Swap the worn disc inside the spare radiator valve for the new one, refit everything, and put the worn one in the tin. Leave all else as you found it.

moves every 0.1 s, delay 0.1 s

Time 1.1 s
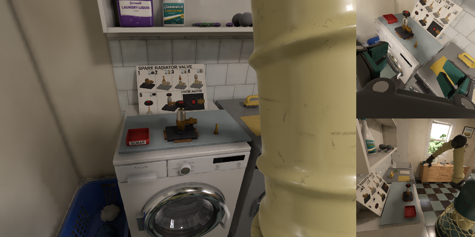C529 R597550367439554557569501572112e525466313

hold
R500499500
R500495500e500496500
R499491499e500491500
R499487499e500486500
R500483499e500483501
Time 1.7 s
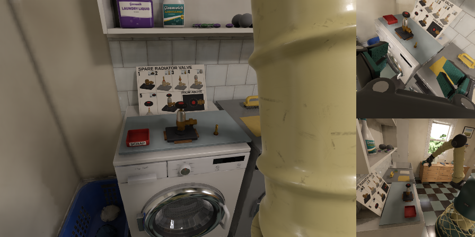C529 R597549367439554557569501572112e525466313

R500479500e500480500
R499476500e499479498
R499474499e498479497
R500477499e499480499
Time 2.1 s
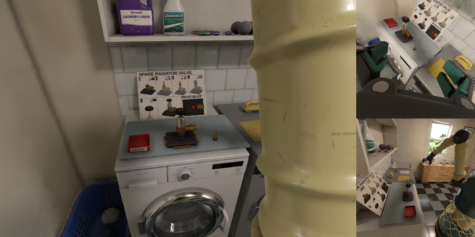C529 R597549367439554557569501572112e525466313

R500480500e501480500
R500481500e501480500
R500480500e500480500
R499480500e500480501
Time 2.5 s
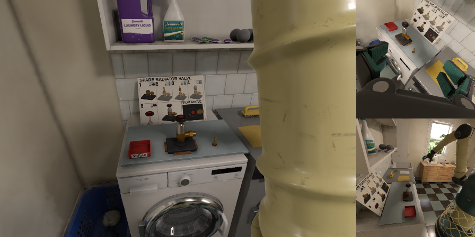C529 R597548367439554557569501572112e524466312

R499480500e500479500
R500479499e500479500
R500479499e500480500
R500480500e500480500
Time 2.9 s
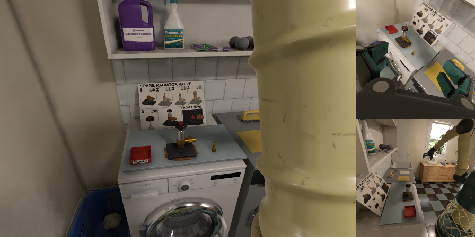C529 R597548367439554557569501572112e525466313

R499480500e500480500
R499480500e500480500
R500479499e500480500
R500480499e500480500
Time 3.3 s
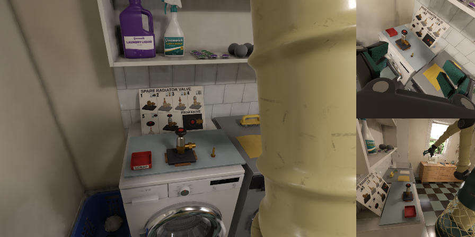C529 R597548367439554557569501572112e524466313

R500480500e500480500
R499481500e500480500
R499480500e500480500
R500479499e500480500
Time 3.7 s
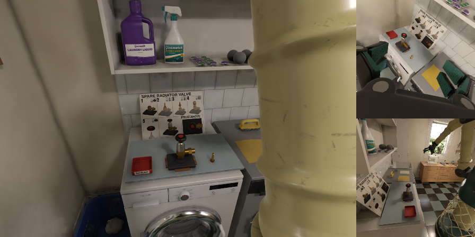C529 R597548367439554557569501572112e525466313

R500480499e500480501
R500480500e500480501
R499480500e500480500
R499480499e500480500
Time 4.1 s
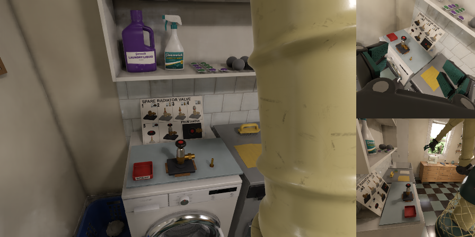C529 R597548367439554557569501572112e525466313

R499479499e500480500
R500480500e501480500
R500482500e501480501
R500486500e502481503
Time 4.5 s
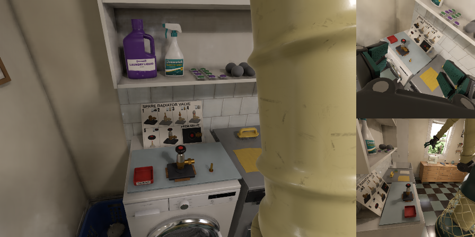C529 R597548367439554557569501572112e525466313

R499491500e501487502
R499495499e500494500
hold
hold
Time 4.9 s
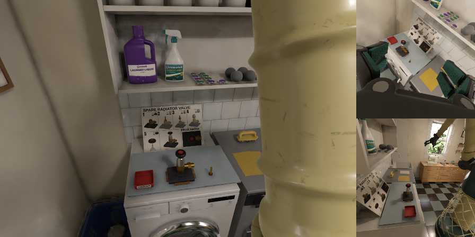C529 R597550367439554557569501572112e525466314

hold
R500499500
R499500502
R498502504500501501500
R497504507499502503500
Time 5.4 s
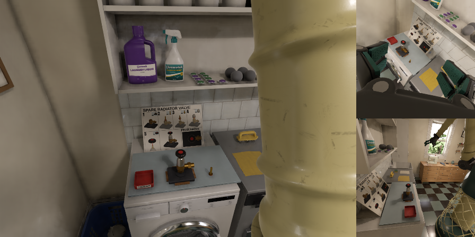C529 R597550367439554557569501572112e525466314

R497505511499503504500e503500501
R496506514499504504500e504500500
R495508516499505505500e504501503
R493510519499506507500e505501505
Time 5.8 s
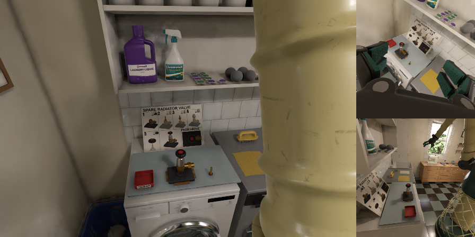C529 R596552372438552559572506569112e526467314

R492511522499507508500e505502505
R491512524498508509500e506502505
R489514526497508511500e507502506
R488515528497509512500e508503507
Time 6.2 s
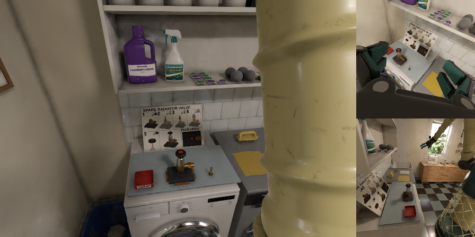C529 R593558382439546564577517561112e529467317

R486516529496510514500e507503507
R485518530495511516500e508503508
R483519531495512517500e509503508
R481520531494513518500e509503508
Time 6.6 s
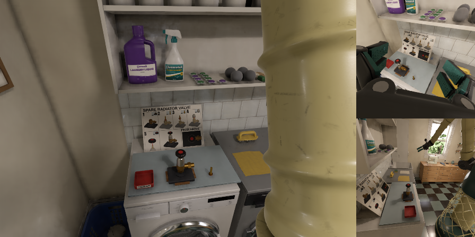C529 R587565395439537570579538548112e533469321

R480521531493513520500e509504509
R478522530492514522500e509505509
R476523529491515524500e510505509
R474524527490515526500e510505509
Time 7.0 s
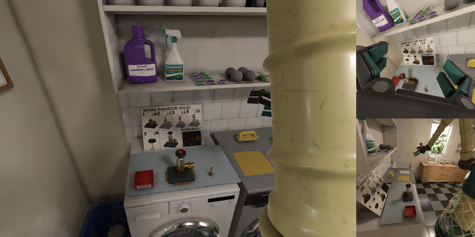C529 R578575409444527578570566527112e537471325

R473525525489515527500e510505510
R472526523488515528500
R470527520486516530500
R468529517485516533500
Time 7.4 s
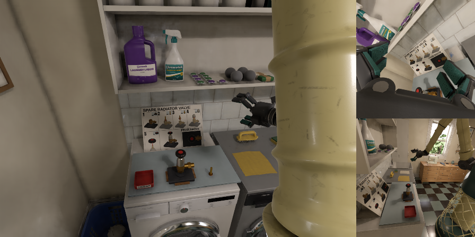C529 R568585420452520585545589504112e542473329

R466528514484516534500e512507510
R468528510483516535500e511507509
R470526506483516536500e513507509
R474523504484516537500e515507508
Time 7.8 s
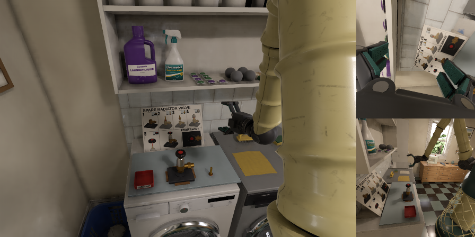C529 R552599428465519592486596474112e548476334

R479519503485515537500e517507508
R483517503487514536500e518507507
R486514503488514536500e519507507
R487513502488514536500e519507506
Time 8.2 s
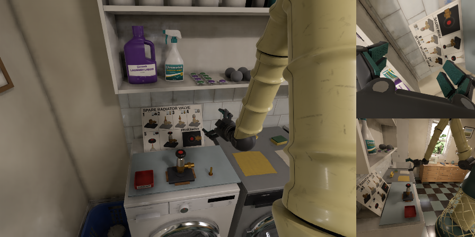C529 R543607429474523594437569466112e556480338

R488511502489514535500e519507506
R490511501489514535500e520508506
R491509501490514536500e520508505
R490509501491514536500e519509505
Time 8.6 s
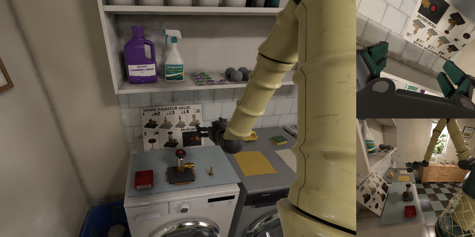C529 R537613431482527595403511479112e564484341

R489509500491514535500e519510505
R489508499491515535500e520509505
R489507499491515535500e519509505
R489508498491515534500e519510504
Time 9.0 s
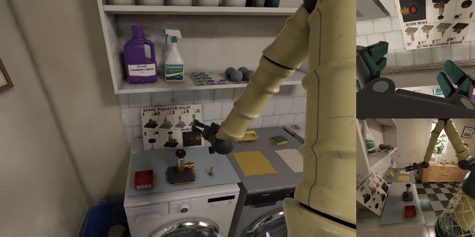C529 R533617431488532594411456504112e573488343

R489507498491515534500e519511503
R488506497492515533500e518510503
R487506496492515532500e518511504
R487505496492515532500e518511503
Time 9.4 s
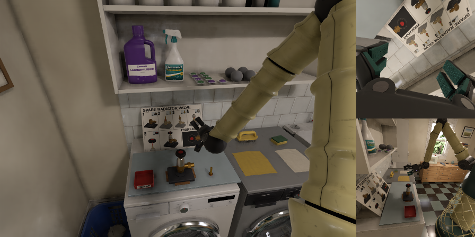C529 R528620430492539592449419530112e581492345

R487504496492515531500e517510503
R488503495492514530500e516510502
R488502495492514529500e515510502
R487502495492514528500e515511502
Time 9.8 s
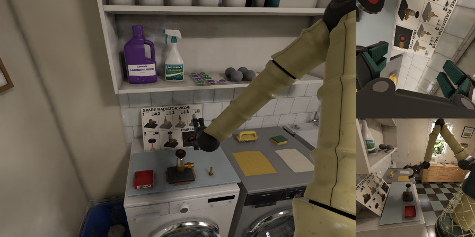C529 R523622429493545589495411545112e589497346

R487501495493514526500e514511502
R488501495493514525500e513510502
R488500495493513524500e513509501
R488499495493512523500e513509501
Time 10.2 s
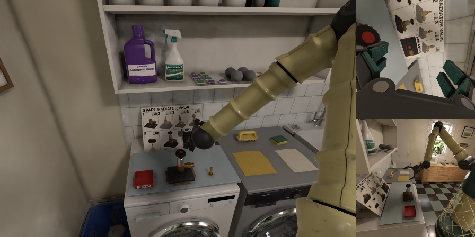C529 R517623427492553585547427550112e595502347

R489498495493512521500e512509501
R490498495494511519500e511508501
R490498495494511518500e510508500
R490498495494510517500e510508500
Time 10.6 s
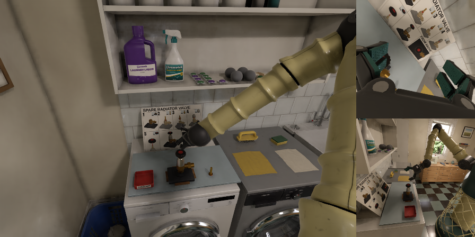C529 R512623425489558581576453544112e600506348

R491498496495509516500e509507500
R493498496495508514500e508506500
R493497496495508513500e507505500
R493497497496507511500e506505500
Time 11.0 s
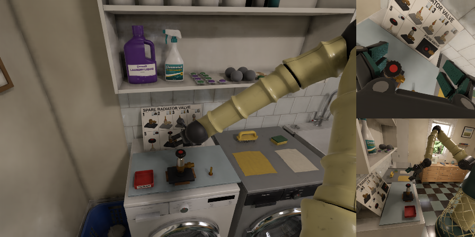C529 R509622423486562577591477535112e604509348

R494498497497506509500e505505501
R495498497497505508500e505504500
R496498498497504507500e504503500
R497499498498503505500e503502500
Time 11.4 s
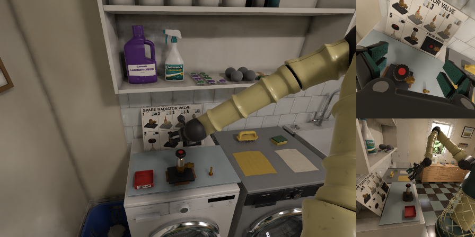C529 R506621422484564576596494526112e606511348

R498499498499502503500
R498499499
R499499500500500501500
hold
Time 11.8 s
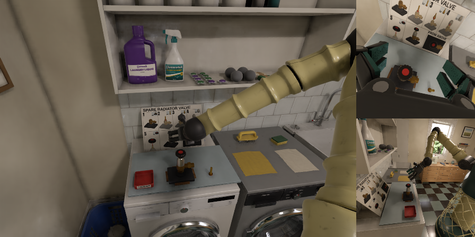C529 R505621421483564575597499523112e607512348

hold
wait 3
R499499499
hold
hold
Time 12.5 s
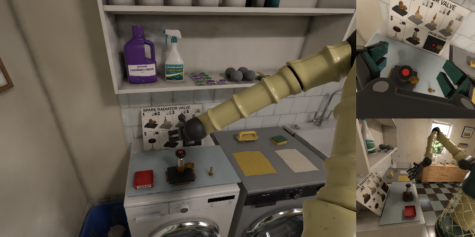C529 R505621421482564575597500523112e607512348

R498510499499500499495
R497521500497500499487
R495530502496499499500
R494534501496499499481
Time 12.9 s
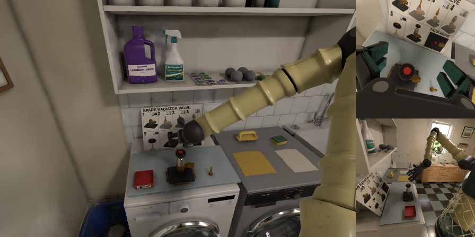C529 R504627422483566573597500523112e605514351

R495535500496499499500e486513518
R496531500496499499478
R496522500497499500500
R497514499498499500500
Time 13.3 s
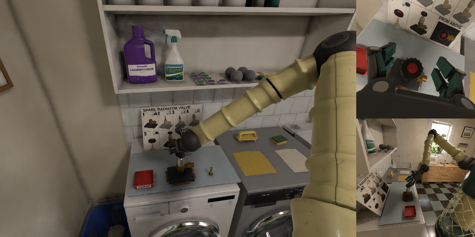C529 R502641422483571568597500524090e599519359

R499507499
hold
hold
R500499500500500500460
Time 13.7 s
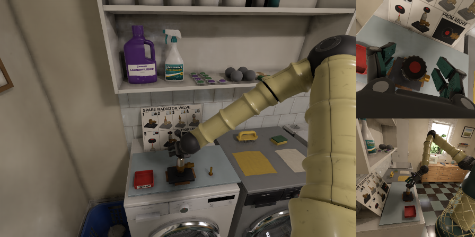C529 R502644422483572567597500525090e598522361

R500499500500500500460
R500500500500500500460
R500500499500500500460
R499500499500500500490
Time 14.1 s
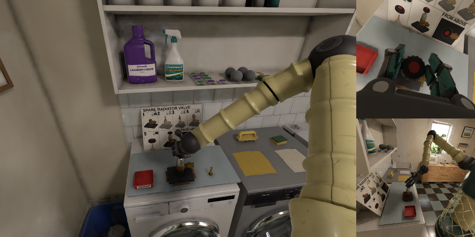C529 R502644422483572567597500525055e598522361

R499500499500500500490
R499499499500500500490
R499495499
R499489499
R499480499
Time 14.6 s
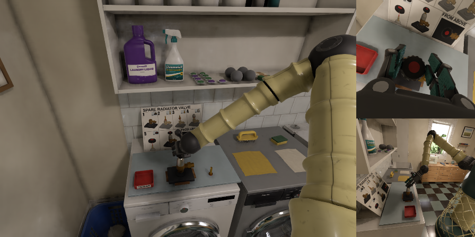C529 R502644422483572567597500525054e598521360

R499479499
R499487499
hold
hold
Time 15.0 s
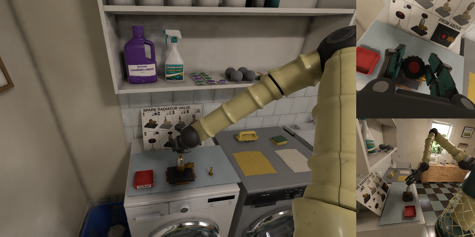C529 R502636422483572567597500525054e599516357

hold
R506495505500501500500
R513494513500502500500
R524502523500503500500
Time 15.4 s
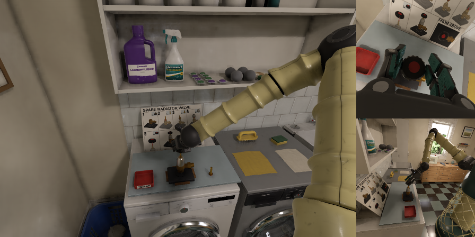C529 R503636423483572568597500524054e600516356

R533512531500504500500e513510499
R536520535500505500500
R536524536500506500500
R536526535501507499500
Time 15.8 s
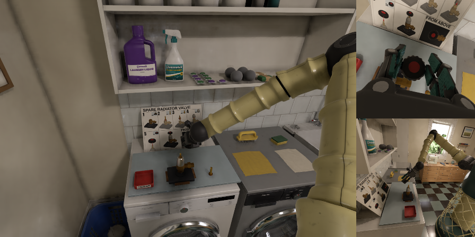C529 R516641436487572568598501519054e605520356

R536528533501507499500
R535529533500507500500
R534531533500507500500e501524512
R533532532501507500500e499525513
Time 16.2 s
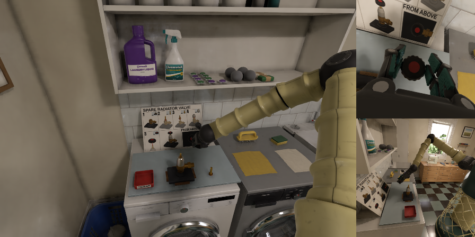C529 R532653451494572569600500508054e609531360

R531534530501506500500
R528535527501505500500
R524536522500504500500
R514530513
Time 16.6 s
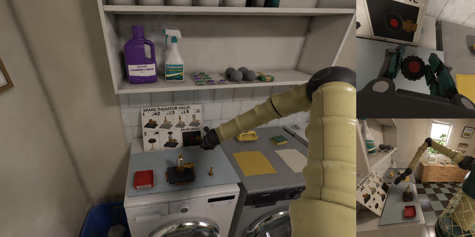C529 R545667463500572569600500500054e608543366

R504523504501501500500
R500515500
R498510498
R498505498
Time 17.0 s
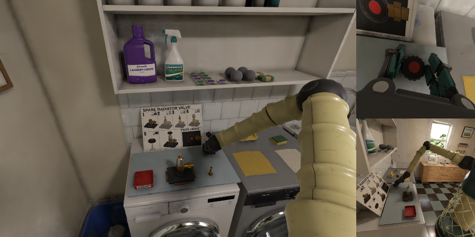C529 R551680469503572570600500496054e607551369

hold
hold
R500503499499500500536
hold
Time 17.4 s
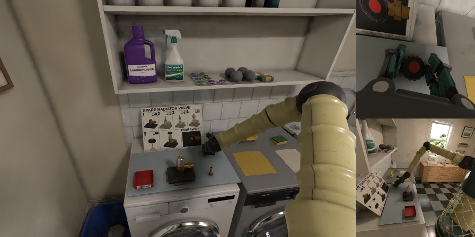C529 R551681469503571570600500496054e607552369

hold
R499500500
hold
hold
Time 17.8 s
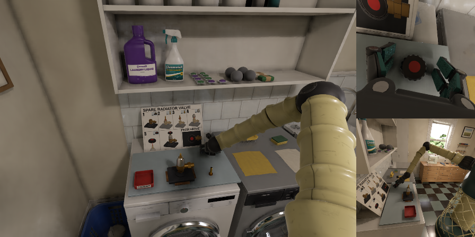C529 R551682468503572569600500496090e607553369

R499492499
R500481499e499485496
R496472496500499500497e501477492
R488466489499498499500e502475490
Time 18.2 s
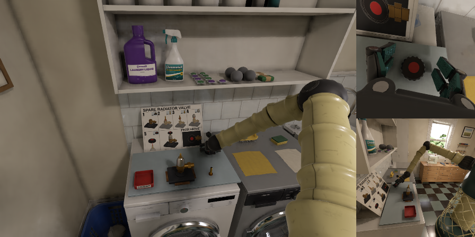C529 R551678468502572570600500496090e607550368

R480464481499497499496e501473489
R473464474499496500500e499470488
R469465470499495500497
R467467468498494499500
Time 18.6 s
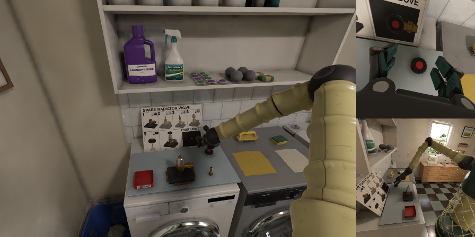C529 R543663461499572569600500501085e608538363

R466469467498494499497
R465471466498493500500
R464472465498493500500e489472490
R463473465498493500500e485471491
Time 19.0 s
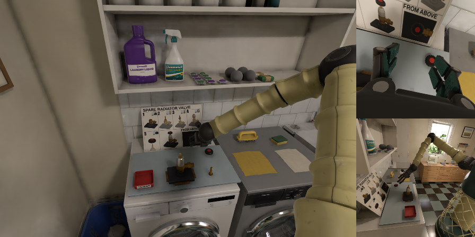C529 R528649447493574567599500511078e607526358

R462475465498494500500e484473492
R462478464498494499500
R464483466499495499503
R469491470499496500503
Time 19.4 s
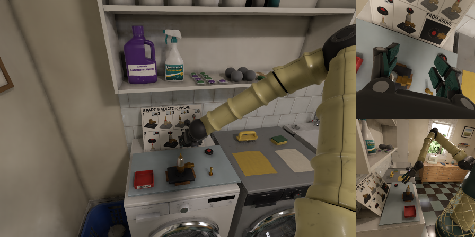C529 R512638432487575564598500520078e600514355

R478501479499497500497
R489511490
R496513497
R499507499
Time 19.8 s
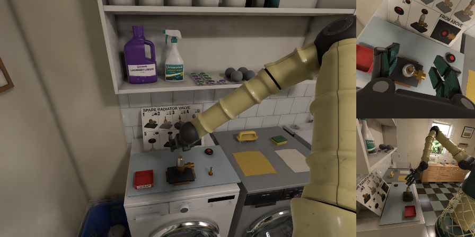C529 R502638423485576563597499524076e595513357

hold
hold
hold
hold
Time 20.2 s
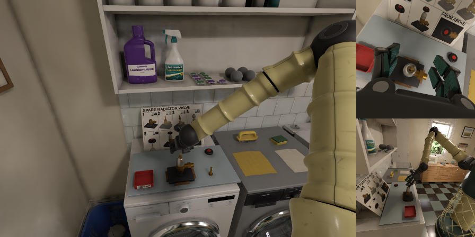C529 R502639422484576563597500524076e595514358

hold
hold
R499512499
R499525499
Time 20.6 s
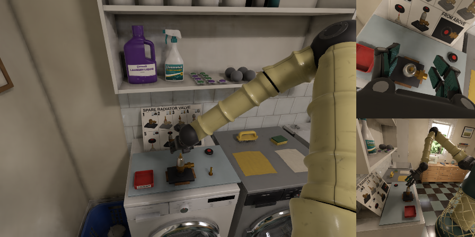C529 R502639422484576563597500524076e595514357

R500535501e497525518
R500536501e496526518
R500529499e498522514
R499518498
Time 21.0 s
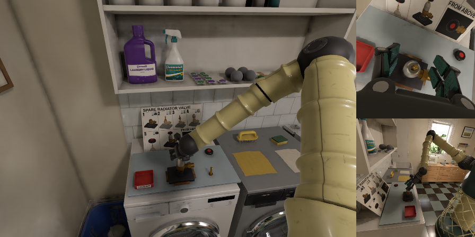C529 R502653422485576563597500524076e593524364

R499508498
R500502499
hold
R500499499500500500460
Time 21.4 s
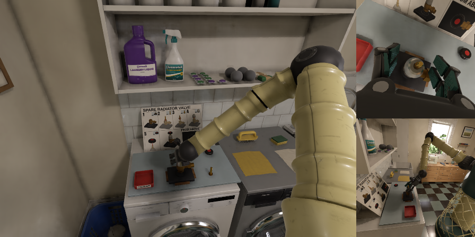C529 R502658422485576563597500524076e593528367

R500500499500500500460
R499500500500500500460
R499500500500500500460
R500499499500500500490
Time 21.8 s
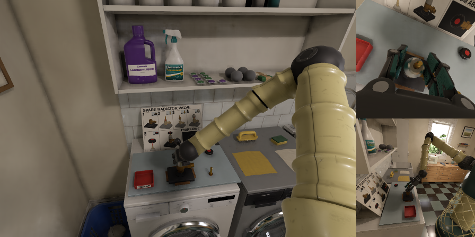C529 R502658422485576563597500524041e593528367

R500499499500500500490
R500498500500500500490
R499491500
R499482499
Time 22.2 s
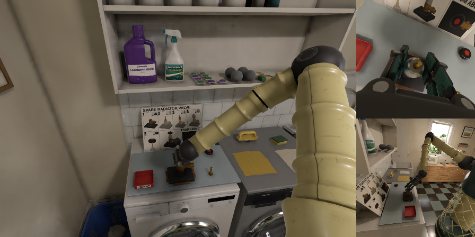C529 R502658422484576563597500524041e593528367

R500469499
R500459500500500500500
R499459499e500467478
R499467499
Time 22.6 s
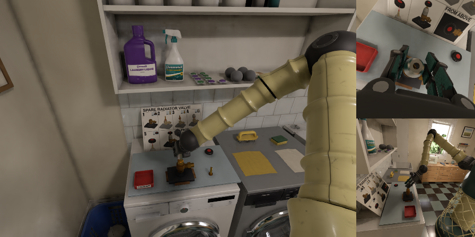C529 R502644422484576563597500525041e595519361

R499481500
hold
hold
hold
